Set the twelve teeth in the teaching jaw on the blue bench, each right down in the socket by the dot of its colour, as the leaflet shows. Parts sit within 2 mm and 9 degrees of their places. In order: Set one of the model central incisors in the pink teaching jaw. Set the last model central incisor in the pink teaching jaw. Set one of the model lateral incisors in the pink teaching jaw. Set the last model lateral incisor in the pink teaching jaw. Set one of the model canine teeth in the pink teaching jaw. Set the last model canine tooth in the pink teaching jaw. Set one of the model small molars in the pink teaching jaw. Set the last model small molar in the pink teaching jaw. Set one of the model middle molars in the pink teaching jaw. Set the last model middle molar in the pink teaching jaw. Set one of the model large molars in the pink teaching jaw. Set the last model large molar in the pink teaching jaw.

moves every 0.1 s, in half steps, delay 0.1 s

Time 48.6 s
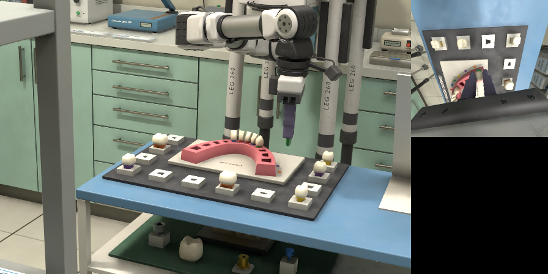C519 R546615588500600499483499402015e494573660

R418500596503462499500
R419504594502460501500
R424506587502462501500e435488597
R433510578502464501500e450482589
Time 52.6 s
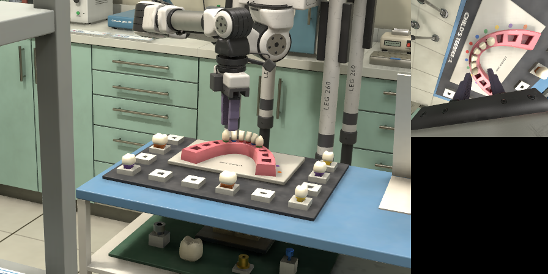C519 R520621615500600501527501404039e471573689

R549500408500530500500
R555500398499532502500
R557500392499534502500
R558500390499536502500
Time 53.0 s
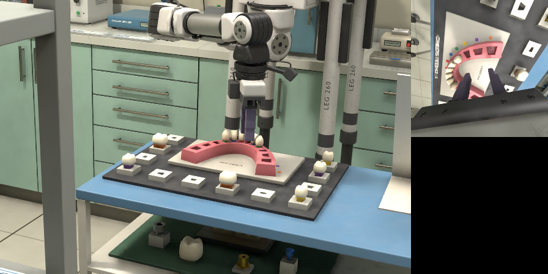C519 R529621598500600501509501400039e480572676

R557502392498536499500
R559502393498536499500
R557506392498534499500
R557512392497534501500
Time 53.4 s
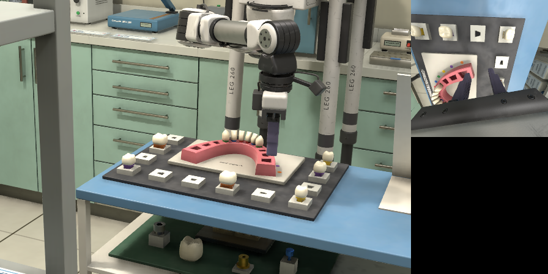C519 R541621576501600502484502401039e498572658

R549518404497530501500
R543522421499526502500
R529520445499518502500
R518518464497512501500
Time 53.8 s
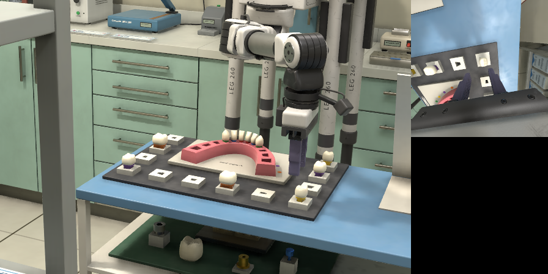C519 R551625557500600502464502407039e529576643

R506510483
hold
hold
hold
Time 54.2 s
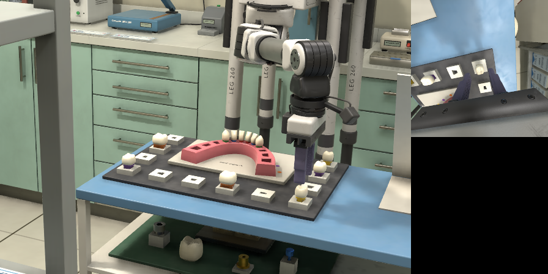C519 R552626555500600500461500408039e532577642

R499512497
R499526497
R498538499
R498538499
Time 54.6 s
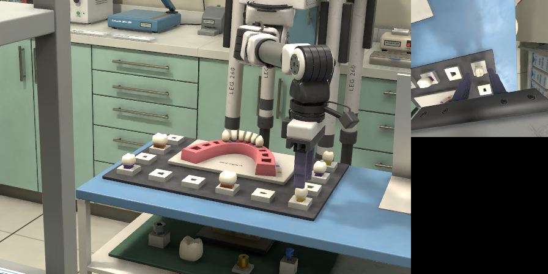C519 R552630554500600500462500408039e532578642

R500530500
R500520500
R500512500
R500504500
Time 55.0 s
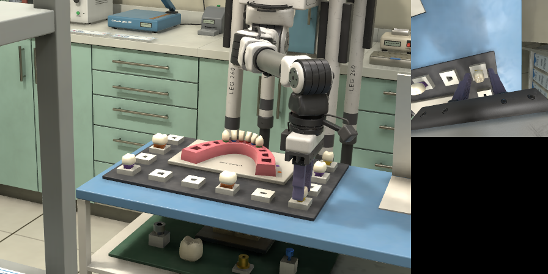C519 R551635554500600500461500408039e530582642

hold
R500498500500500500476
hold
R500500500
hold
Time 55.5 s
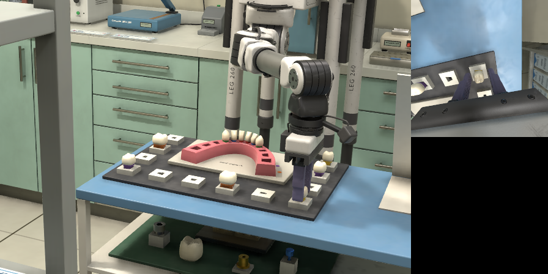C519 R552635554500600500461500408032e531582642

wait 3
R500500500500500500494
hold
hold
R500482500
R499462502
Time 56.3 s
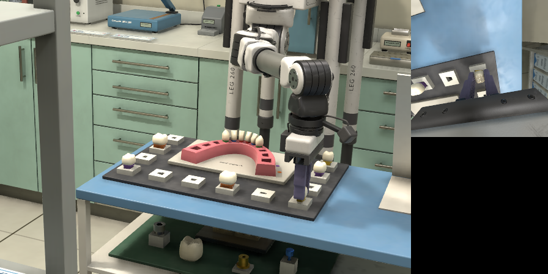C519 R552635555500600500461500408020e531582642

R498438513500506500500
R493426528500514500500
R485426553500530500500
R477440580500542500500
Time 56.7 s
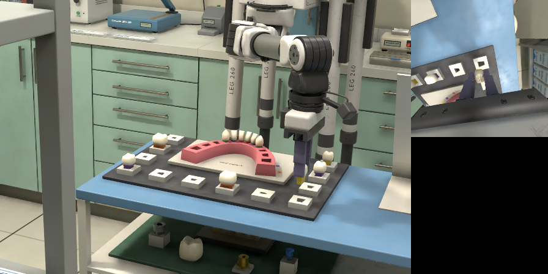C519 R551623558500600500456500410020e528576644

R468466607502556501500
R464488625503566499500
R463502635503570499500
R463504635501570498500
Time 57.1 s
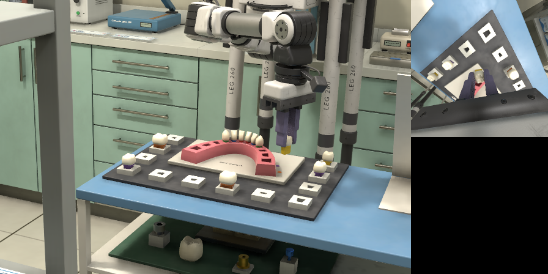C519 R544617580499600499424499435020e503568656

R468506620501564498500
R473508600503554499500
R481510571503538499500
R487508545503524499500
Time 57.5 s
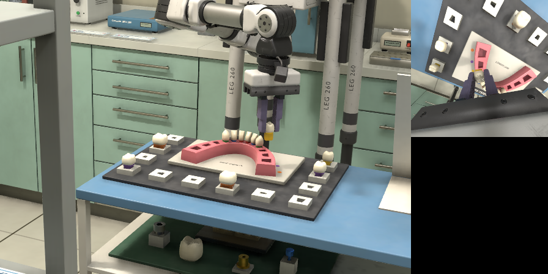C519 R538618603499600499404499471020e485563673

R495504520501512498500
R499500506
hold
R500500500
hold
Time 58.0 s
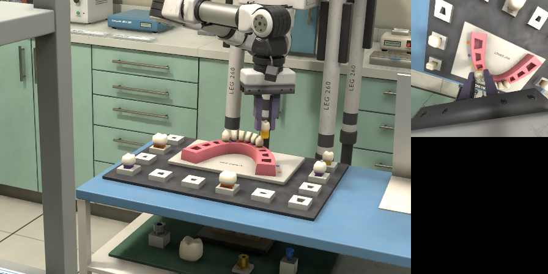C519 R537619607500600500402500478020e481563678

R500506500
R499514502
R499524502
R500532500
R500532500
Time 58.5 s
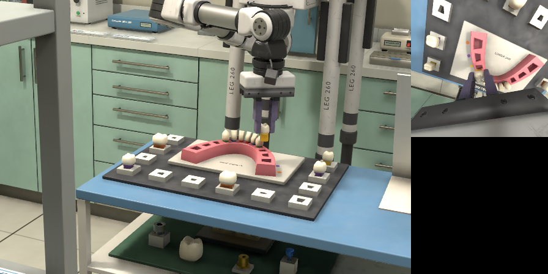C519 R537622607500600500402500478020e481564677

R500530500
R500524500
R500522500
R500518500
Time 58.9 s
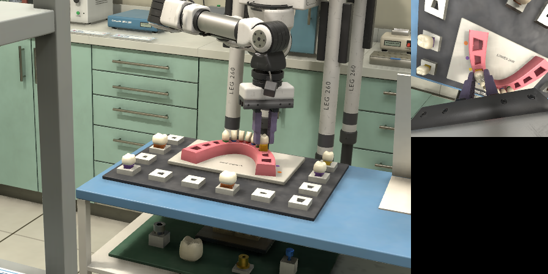C519 R537627607500600500402500478020e480566677

R500514500
R500508500
hold
hold
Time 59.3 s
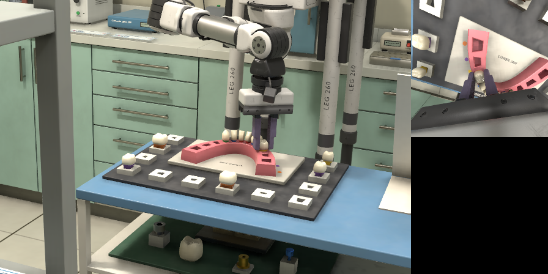C519 R537630607500600500402500478020e480568677

R500502500500500500515
R500502500500500500512
hold
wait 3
R500500500
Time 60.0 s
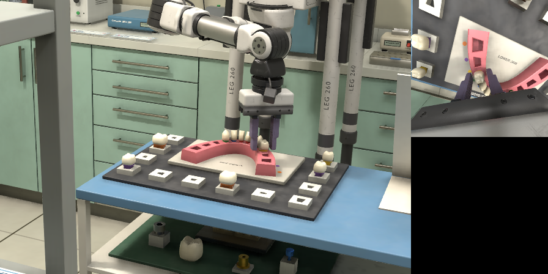C519 R537630607500600500402500478032e480568677

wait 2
R500488500
R500476500500498500500
R503462499500496500500
R509458500500492500508
R527466500502482501500
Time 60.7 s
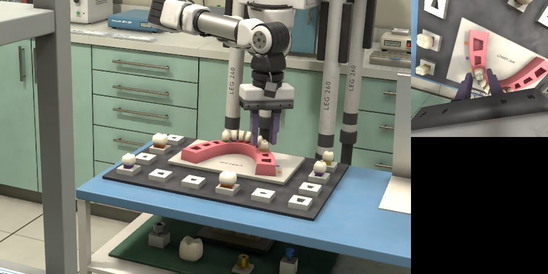C519 R537626607500600500403500477032e480566677

R547480500502466501500
R572492499500448500500
R589500501500434500500
R600506500500426500500
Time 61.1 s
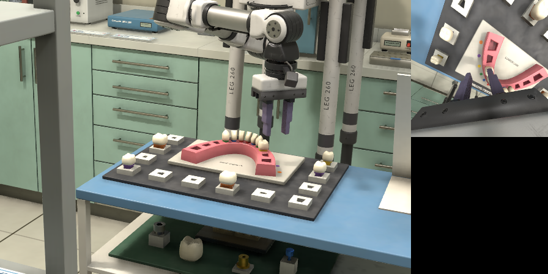C519 R546621607500600500410500456040e484564673

R603512499500424500500
R594518499501432498500
R578522500501442498500
R554520500500460500500
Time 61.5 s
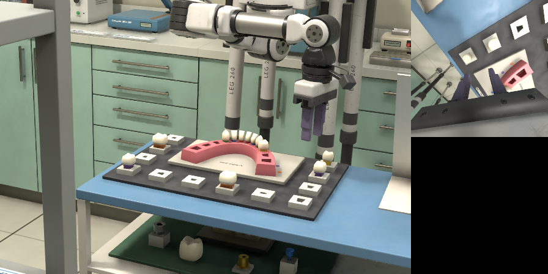C519 R568624607500600501447501415040e497569660

R536514500500476500500
R518508500500488500500
hold
hold
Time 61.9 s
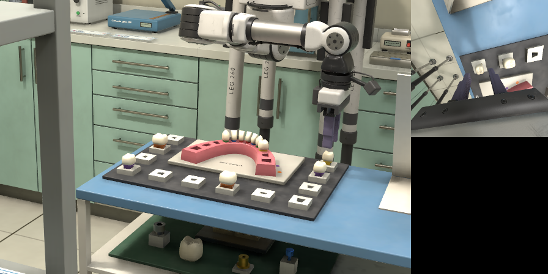C519 R574626607500600501461501408040e500570657

hold
R498512499
R498526499499502497500
R498536499
R498536499
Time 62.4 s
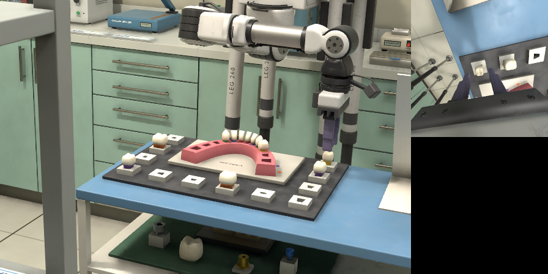C519 R574630607501600500461501408040e499572657

R499530502
R499522502
R500510500
hold
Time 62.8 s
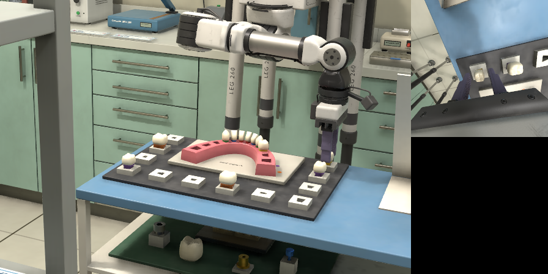C519 R574635607501600500461501408040e498574657

hold
R500500500500500500475
hold
hold
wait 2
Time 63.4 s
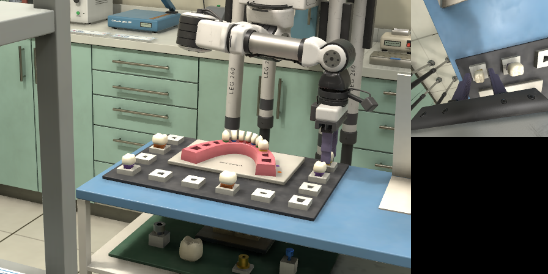C519 R574635607501600500461501408026e498574657

hold
hold
R500500500500500500494
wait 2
R500484500
R497464501e498490504
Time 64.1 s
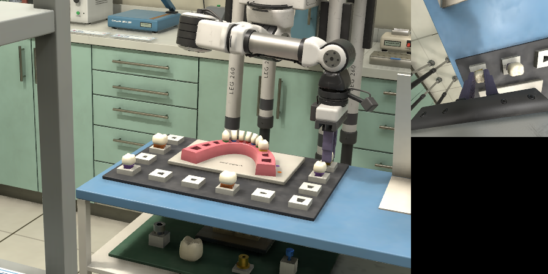C519 R574635607501600500461501408020e498574657

R490440502500508500500
R475426506500520500500
R450422511502538501500
R425432517502556501500
